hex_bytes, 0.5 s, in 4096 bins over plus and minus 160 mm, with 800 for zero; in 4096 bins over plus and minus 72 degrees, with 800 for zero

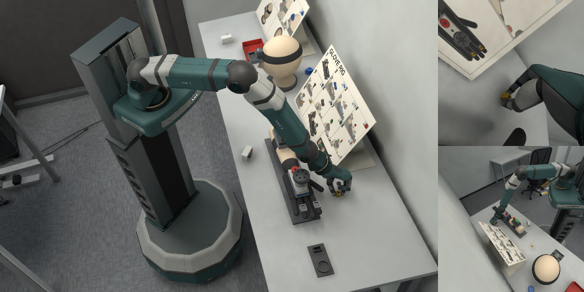R 257 1365 841, 0 96 -28, 100 0 1, 4, tips 14 31 125, 16 57 126, 6 44 69. Base. Camera 1383, -10 78 62, 99 13 0

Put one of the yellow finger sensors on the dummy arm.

800800800800800800CAC8047958027F18C67F4801800813800800800
